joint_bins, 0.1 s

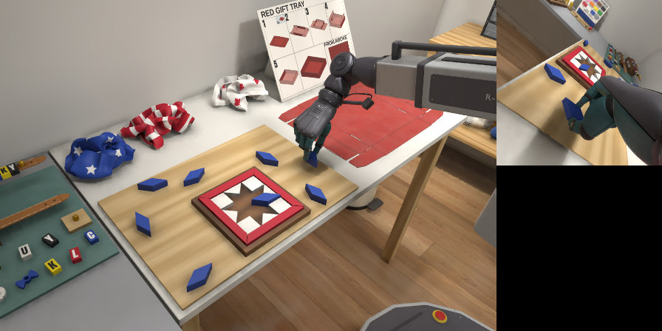R joints -13 75 82 39 -79 -100, 536 231 856, 0 2 -100, -24 97 1, 6, tips 15 28 122, 15 67 123, 7 32 74, -8 29 67, -17 31 59. Torso joints 701. Base. Camera -87 800 1492, 66 -40 -64, -49 -87 4

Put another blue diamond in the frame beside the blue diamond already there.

124 129 122 129 136 140 0 128 128 128 128 128 128 128 128 128 128 128 128 128 128 128 128 128 128 128
